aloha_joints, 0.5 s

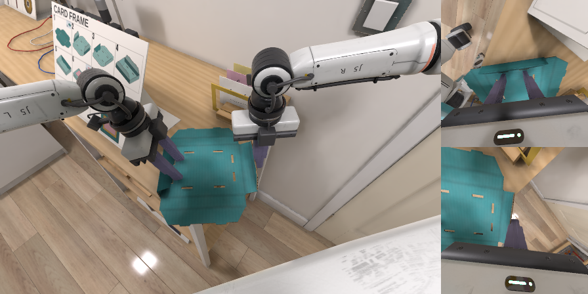R joints 97 44 -108 114 -91 79 82, 402 -194 27, -2 -6 -100, -22 -97 6, 0. L joints 87 26 -100 92 -79 63 -41, 451 11 18, -8 -33 -94, 97 -23 0, 47. Torso joints 362. Base. Head -16 52. Camera 140 -20 474, 59 -16 -79, -27 -96 0
[1.524, 0.448, -1.750, 1.599, -1.386, 1.102, -0.721, 0.37, 1.691, 0.768, -1.890, 1.983, -1.589, 1.385, 1.429, 0.00, 0.362, 0.000, 0.000, 0.000, -0.271, 0.911]

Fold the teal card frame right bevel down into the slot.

[1.503, 0.441, -1.761, 1.586, -1.397, 1.082, -0.724, 0.37, 1.714, 0.745, -1.840, 1.970, -1.540, 1.391, 1.434, 0.30, 0.362, 0.000, 0.000, 0.000, -0.271, 0.910]
